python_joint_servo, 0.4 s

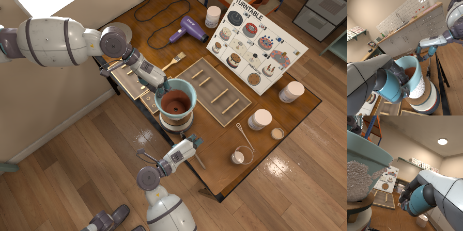R joints 58 25 -77 110 -34 -87 97, 688 38 893, 67 3 -74, 72 -27 64, 0, tips 21 53 152, 34 65 154, 8 64 153. L joints 99 64 -91 98 -64 45 133, 704 269 996, 6 -13 -99, -40 91 -14, 0, tips 21 -48 152, 34 -67 154, 10 -67 153. Torso joints 508. Base. Camera 513 -40 1695, 22 26 -94, 73 -68 -1
right.servo_j([1.009, 0.439, -1.340, 1.925, -0.596, -1.519, 1.688])
right.gripper.move(0.000)
right.move_thumb(0.021, 0.053, 0.152)
right.move_index(0.034, 0.065, 0.154)
right.move_middle(0.008, 0.064, 0.153)
left.servo_j([1.735, 1.120, -1.596, 1.711, -1.116, 0.778, 2.313])
left.gripper.move(0.000)
left.move_thumb(0.021, -0.048, 0.152)
left.move_index(0.034, -0.067, 0.154)
left.move_middle(0.010, -0.067, 0.153)
torso.move(0.508)
base.move(0.000, 0.000, 0.000)

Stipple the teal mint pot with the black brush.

right.servo_j([1.035, 0.484, -1.262, 1.983, -0.272, -1.554, 1.519])
right.gripper.move(0.009)
right.move_thumb(0.021, 0.043, 0.153)
right.move_index(0.034, 0.073, 0.154)
right.move_middle(0.009, 0.074, 0.154)
left.servo_j([1.733, 1.118, -1.597, 1.708, -1.116, 0.778, 2.312])
left.move_thumb(0.024, -0.065, 0.146)
left.move_index(0.032, -0.058, 0.150)
left.move_middle(0.008, -0.059, 0.149)
